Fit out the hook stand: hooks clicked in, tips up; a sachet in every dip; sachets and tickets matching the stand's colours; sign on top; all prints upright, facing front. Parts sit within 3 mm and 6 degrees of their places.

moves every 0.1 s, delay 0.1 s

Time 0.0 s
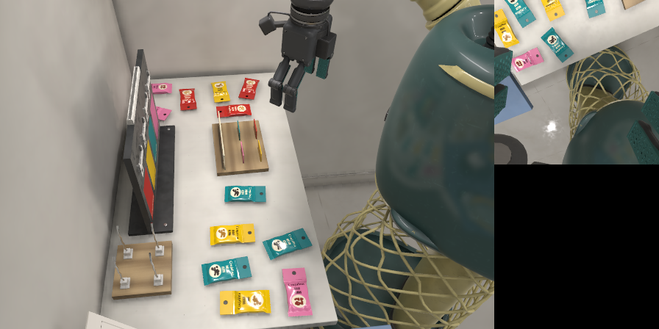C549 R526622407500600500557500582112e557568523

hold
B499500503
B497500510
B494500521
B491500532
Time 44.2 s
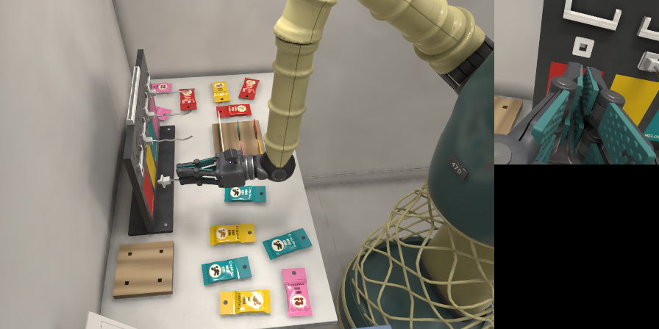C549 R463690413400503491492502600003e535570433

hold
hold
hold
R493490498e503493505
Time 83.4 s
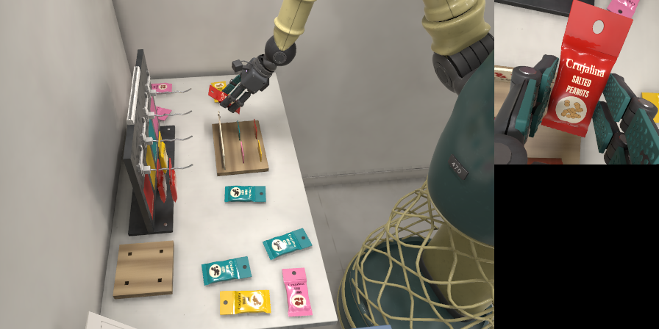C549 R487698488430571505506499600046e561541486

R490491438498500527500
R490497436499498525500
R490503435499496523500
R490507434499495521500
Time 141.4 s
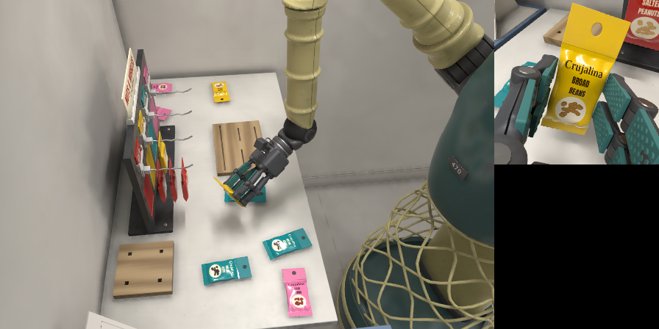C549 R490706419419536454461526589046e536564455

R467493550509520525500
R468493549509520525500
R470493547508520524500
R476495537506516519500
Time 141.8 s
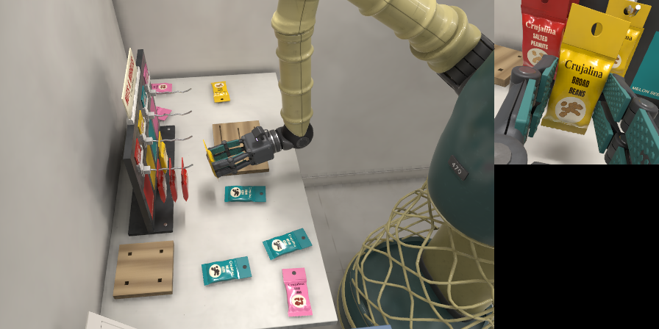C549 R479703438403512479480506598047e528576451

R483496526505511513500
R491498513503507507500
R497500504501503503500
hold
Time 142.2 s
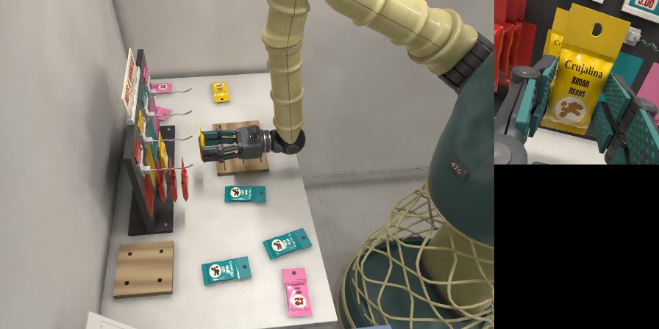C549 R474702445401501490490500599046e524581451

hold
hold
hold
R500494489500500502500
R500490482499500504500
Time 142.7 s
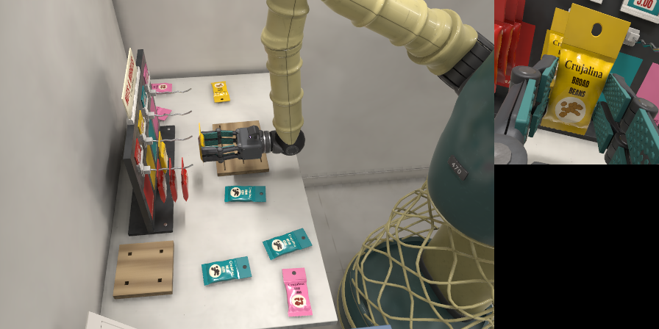C549 R474701443401499490490500599046e524581450

R496493486
R492498494
R489501498500499500500
R488502499
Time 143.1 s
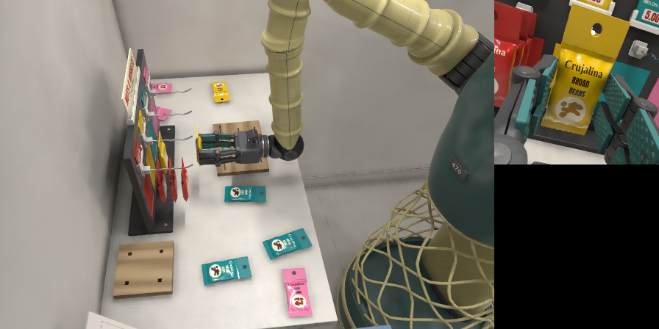C549 R471699440401497490490500599046e525581449

R487503498
R487505498
R486506499
R484505499
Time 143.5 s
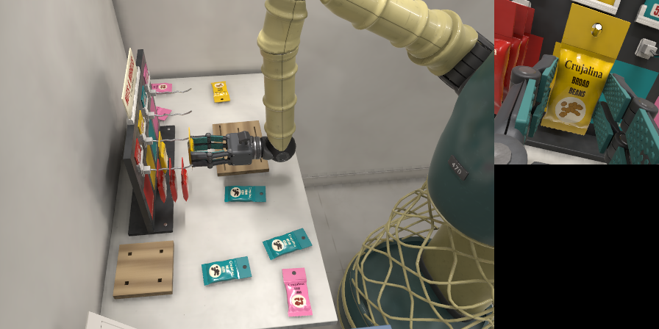C549 R466701439401497489489500599047e524583448

R484501498
R484497498
R484498498
R485502498
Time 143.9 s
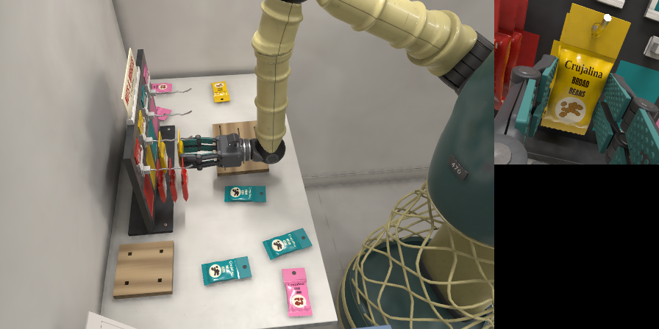C549 R457702438401497489489500599046e523583449

R491504499
R497503499
R501501500
R501500500
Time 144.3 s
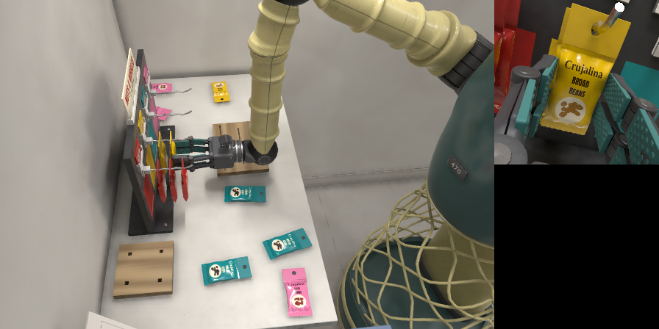C549 R455703438401497489489500599047e523585449

hold
hold
R500499500500500500523
hold
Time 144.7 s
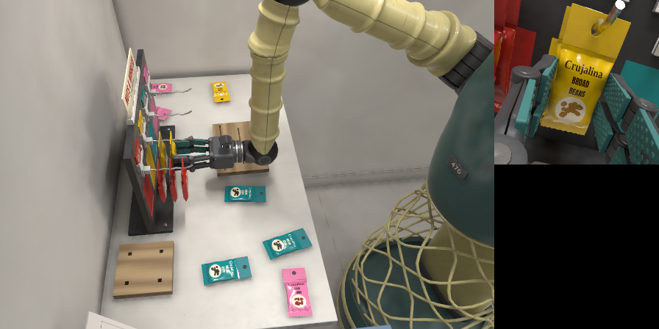C549 R455703438401497489489500599055e523585449

hold
hold
R503500500
R516500501
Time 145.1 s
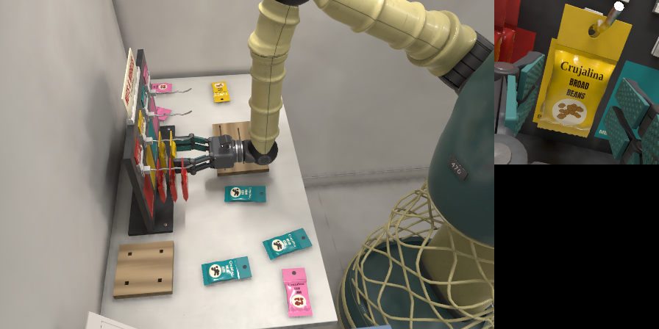C549 R455703438401497489489500599070e523585449

R529500505501500499504
R531502520506497493500
R527505537512493486500e513476501
R516507548516490481500
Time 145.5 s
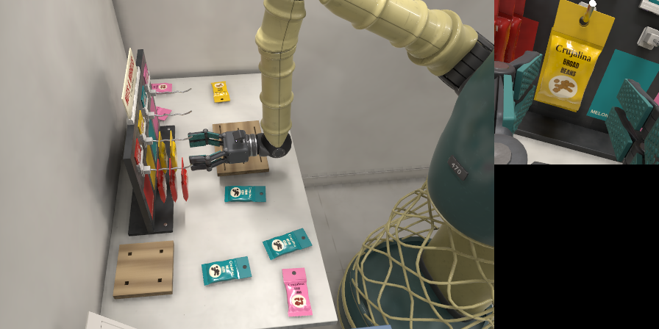C549 R467704447402509484484493598074e526579449

R506507553518489479500
R502508556519489478500
R503508556519489477500
R503508557520488477500
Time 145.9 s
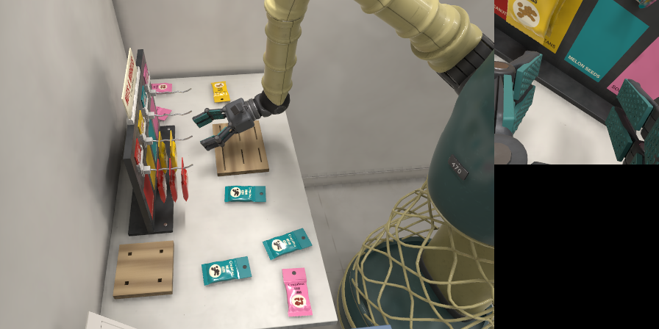C549 R469708470414545475461475589074e533567452

R503508557520487478500
R503508557519485480500e506491514
R503508558519484480500e501498514
R503508557518482481500e496504512
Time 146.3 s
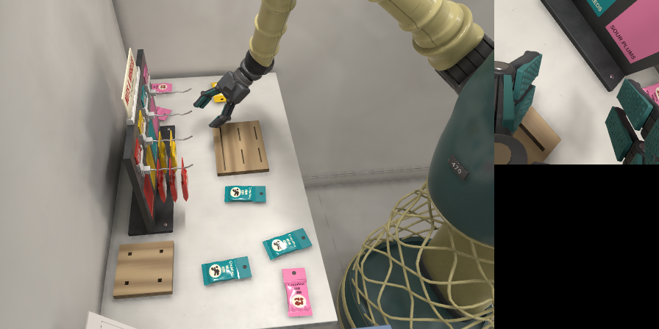C549 R471712499442578476431468565074e535564459

R503508557518480483500e490513507
R503509557517479484500e484523500
R502509555516478484500e479530496
R502509553515477484500
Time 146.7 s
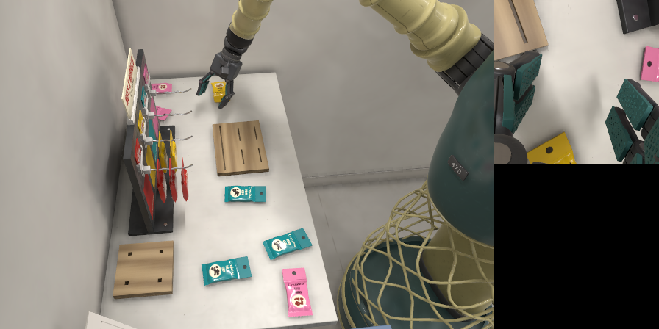C549 R473716521466592481410474536074e529572461

R503509553514476485500
R503510553514476485500
R503509550513478486500
R502507540510482489500
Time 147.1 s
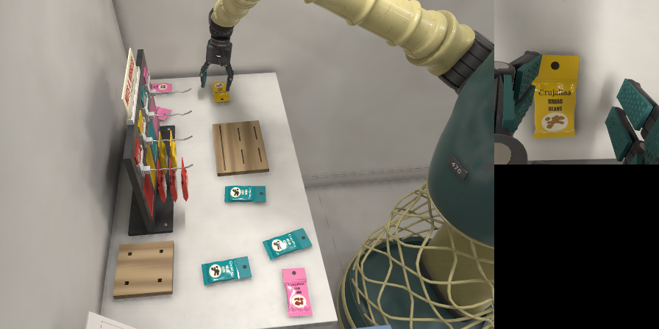C549 R474720546495600495400495494074e519589461

R502505527507487493500
R501502513504493496500
hold
R500500498501500500500
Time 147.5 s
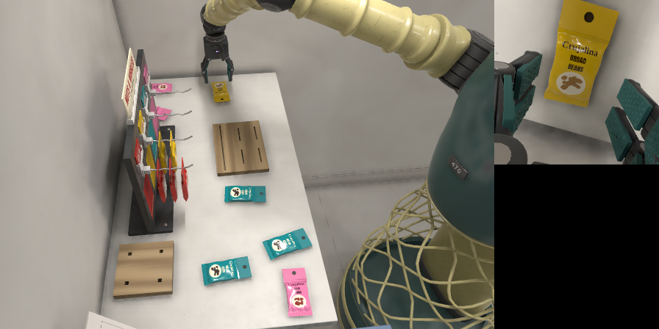C549 R474721552500600500401500485074e517596462

hold
R501502499
R503513497500498500500e499503504
R505525495500497500500
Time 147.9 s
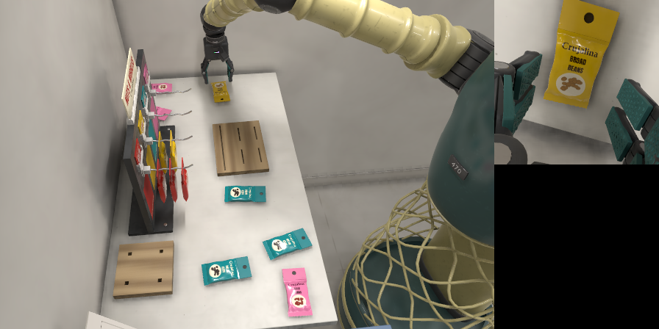C549 R475725551500600500401500483074e516596462

R503528496
R501523499500499501471
R501512499
R501502499
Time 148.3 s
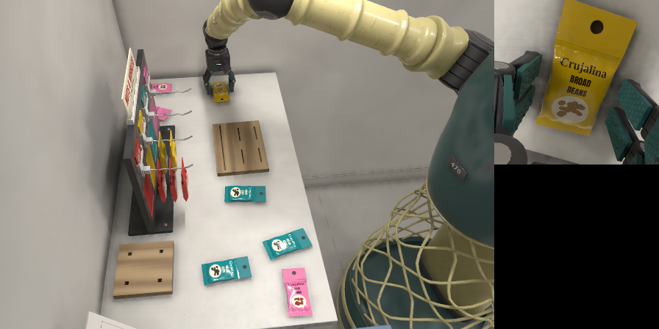C549 R476733550500600500402500482060e515601464

R500497499500500500500
hold
hold
hold
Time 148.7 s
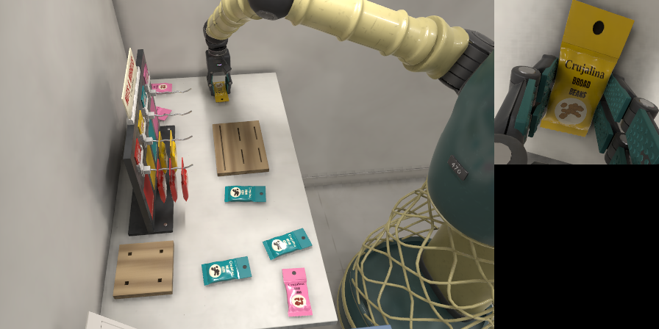C549 R476733550500600500402500482046e515601464

hold
hold
R501485498500501500500
R502472493498503501500
R505472476492510505500e514466500
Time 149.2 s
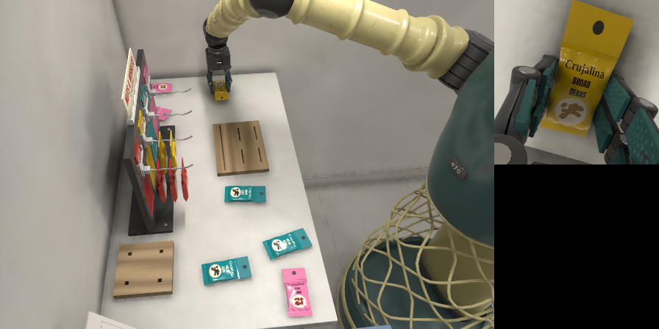C549 R476727549499600499401499484046e516597462

R509479460486518509500e519458507
R510485452483521510500e521456510
R510488451482522510500
R509489450482523510500
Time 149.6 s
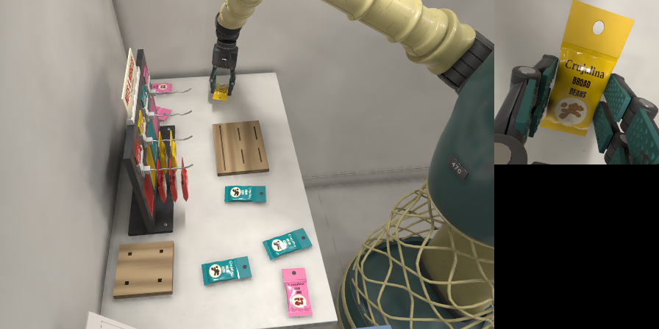C549 R480719527479595477404483520046e525578466

R510489450482522511500
R509489449481521511500
R507489449481521512500
R504489448481521513500
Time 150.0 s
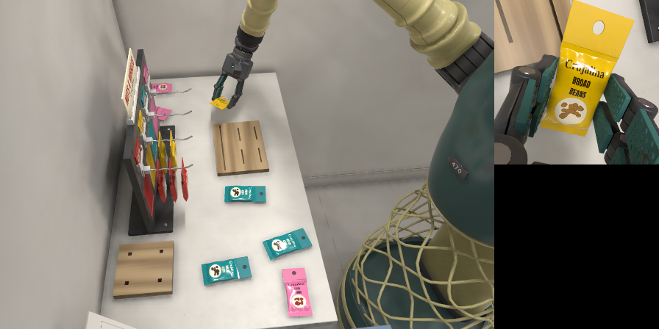C549 R483714506453581464420478555046e536563474

R502489447481520514500
R500489447481520515500
R497489447482519516500e501502509
R495490447483518517500e492511503
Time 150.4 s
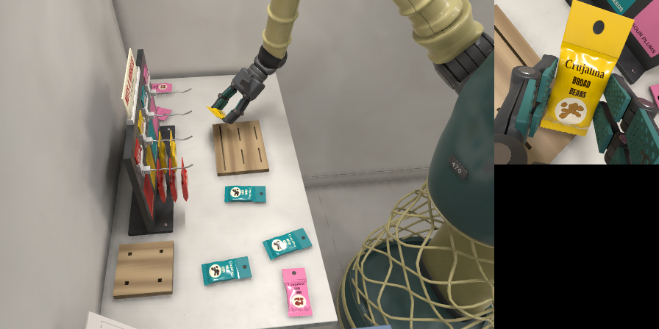C549 R483710485429560463442480579046e540559481

R492490446483517519500e485518502
R490490446483517520500e479527501
R488491447484517521500
R487491448485516521500
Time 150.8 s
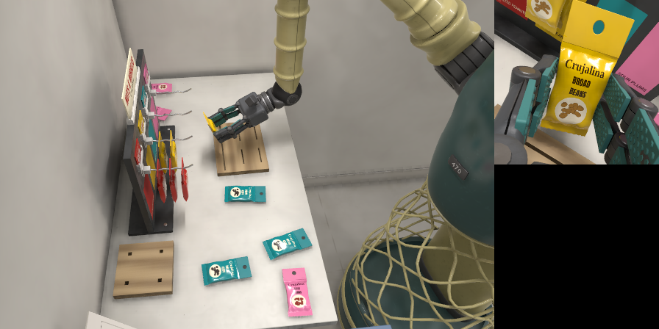C549 R477705459406524476473490596046e532569480

R489492451486515520500
R492494462489512516500
R495496474492508512500
R498498486
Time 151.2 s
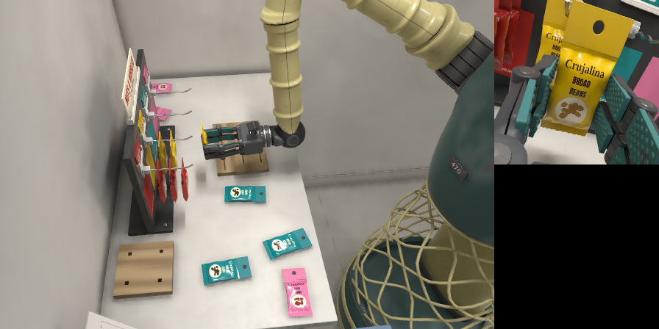C549 R474702446401503489489499599046e523583477

hold
R500499499499500501500
hold
hold
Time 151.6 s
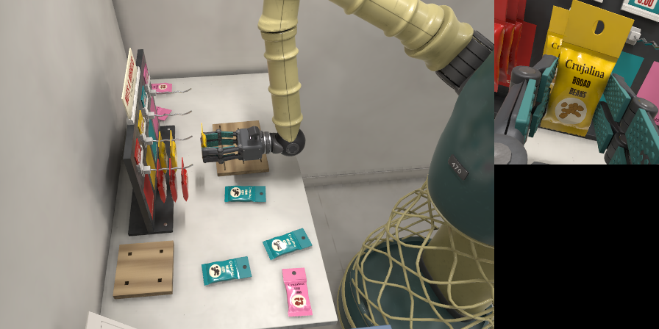C549 R474702445401500490490501599046e522585477

R499495490
R497490482501500500500
R494492486
R492498494
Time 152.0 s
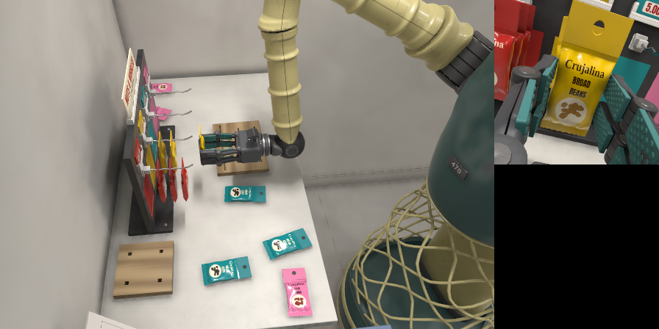C549 R472700439401500490490500599046e523583474

R489502499
R487502499
R487503498
R488505498
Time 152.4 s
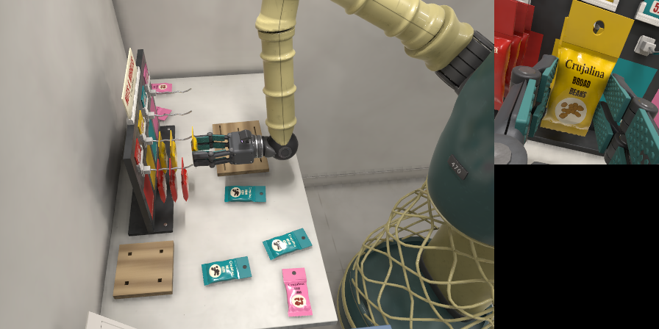C549 R467701439401500490490500599046e522584473

R486506499
R486505499
R491504498
R498503499
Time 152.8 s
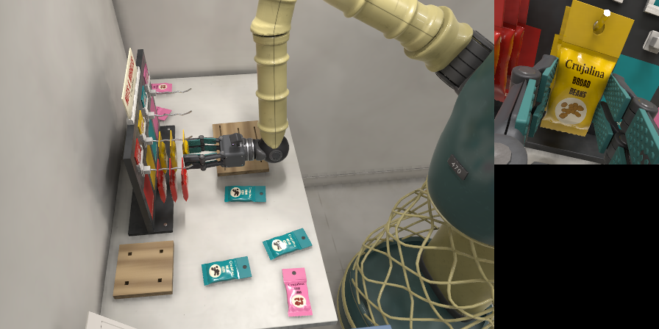C549 R461703438401500490490500599046e521586472

hold
hold
hold
R500500499500500499524
hold
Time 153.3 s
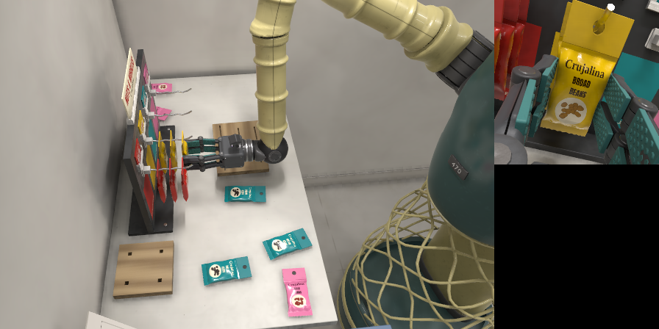C549 R462704438401501490490500599046e521586472

R500499500500500500500
hold
hold
hold
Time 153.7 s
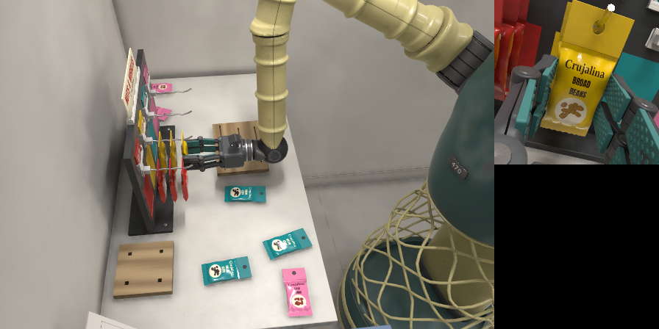C549 R462704438401501490490500599069e521586472

hold
hold
R509500500
R524500502501499499500
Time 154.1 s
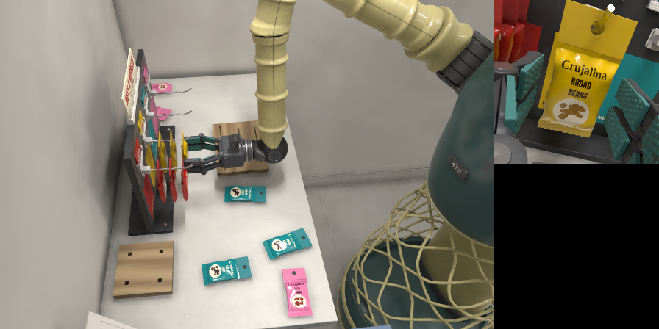C549 R463704439401501490490500599070e521586472

R530501500508496496504
R526503496518492491500
R518505492524488487500
R512506491526487486500
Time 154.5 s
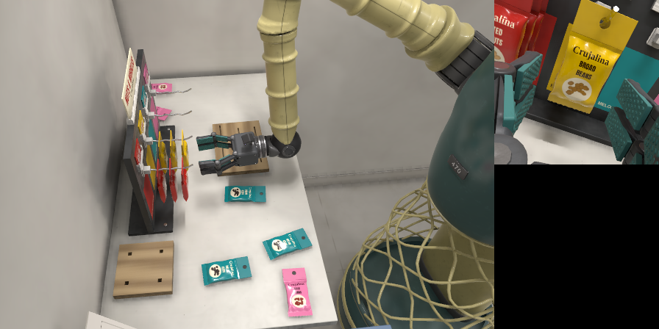C549 R473705438403513482480484597074e526576463

R510505493526488486500
R510505493526488485500
R509505492526487485500
R509505492526487485500
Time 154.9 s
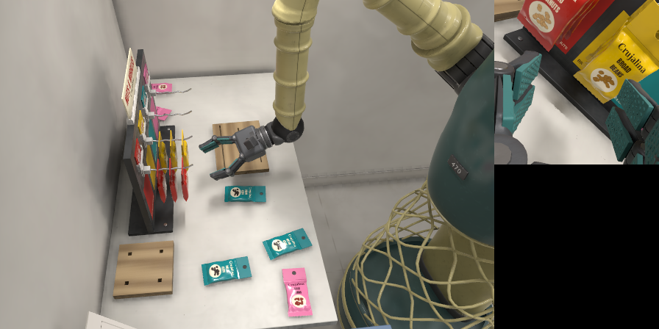C549 R478708434415545474453453575074e538562444

R509505493526487486500
R509505493526485487500
R509505494525483488500
R509505495523482488500
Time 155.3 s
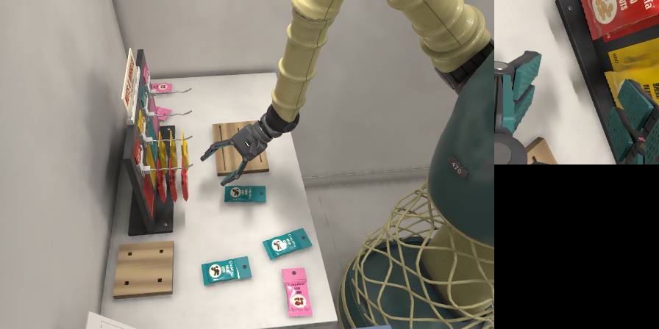C549 R482710432429567478432442545074e551555426

R508506496522480489500e515492488
R507505496521478490500e510493496
R508506497520476491500e505494504
R507505497518475492500
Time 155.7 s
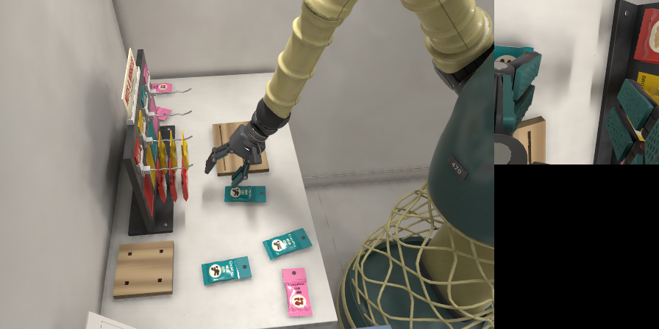C549 R485713430447583483416446500074e555552423

R506505498516474492500
R505505498514473492500
R505506499511475492500
R503505500508479494500
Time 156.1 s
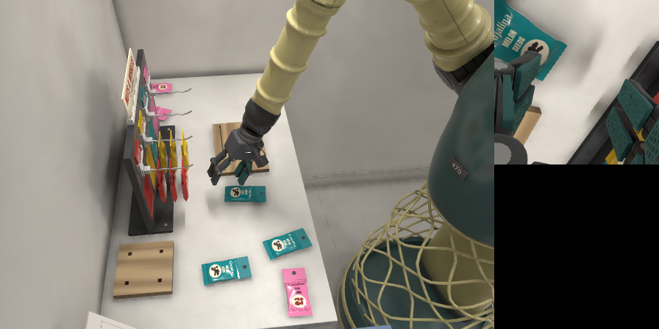C549 R488716429466593486421463451074e552550439

R503503500507481495500
R503503499506481495500
R503503500506481495500e481516580
R502504502506480495500e485519564
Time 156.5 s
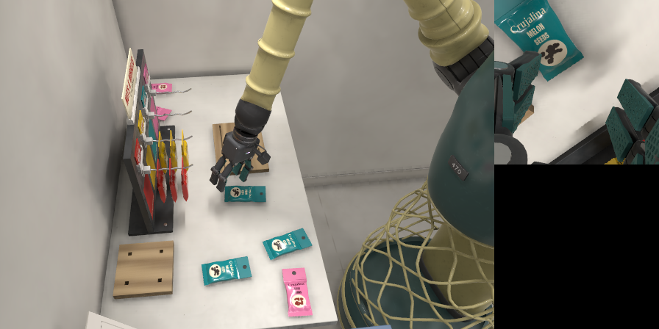C549 R489717429475596487434474429074e544554469

R503504500506478494500e486523556
R505504499507474493500e485528555
R504505501508471492500
R504506502508471492500
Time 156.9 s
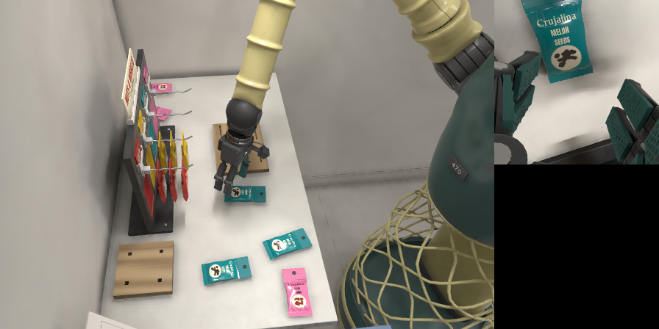C549 R491719429490599492468490406074e538565492

R503505500507474493500
R503503498506480495500
R502501499504487497500
R501501500
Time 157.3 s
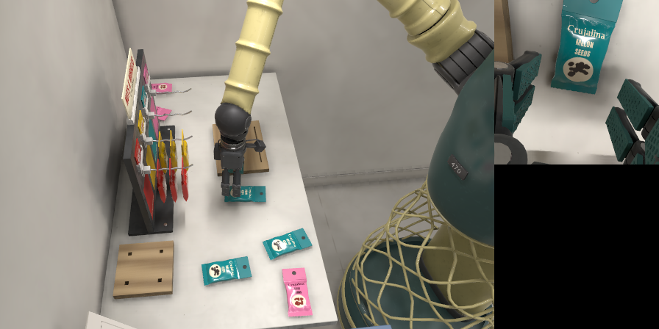C549 R492721429500600500498500400074e534572497

R500500500500499500500
hold
hold
R512511499500499500500
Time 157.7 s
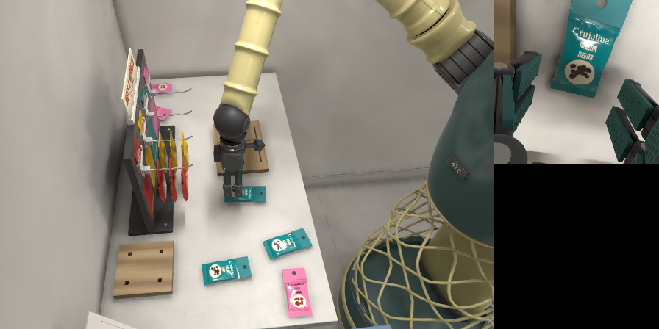C549 R492721430500600500499500400074e534572497

R520522499
R515527498
R505525499500500500471
R501516500
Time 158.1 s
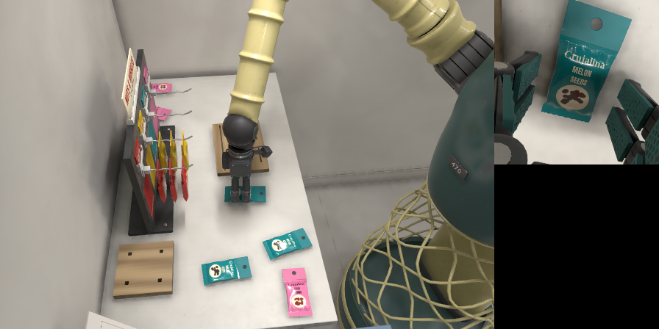C549 R497730429500600500500500400074e530575490

hold
R501499500
hold
hold
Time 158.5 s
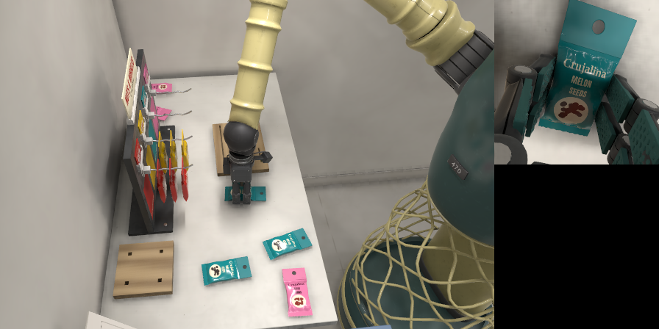C549 R498732429500600500500500400048e530576490

R500500500500500500496
hold
hold
R500485500500501501500
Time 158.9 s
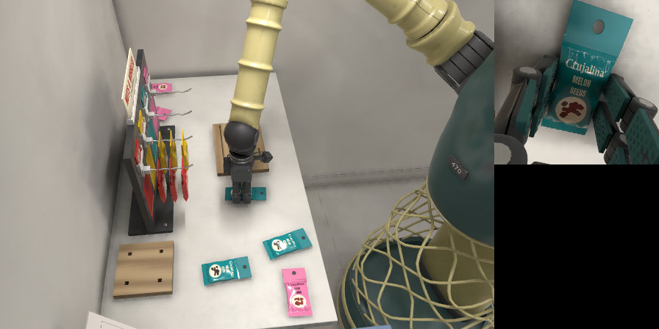C549 R498732429500600500500500400046e530576490

R499471502499505502500
R498466509497514504500e523474516
R498470515495524507500e527469510
R496474518493529508500e529464496
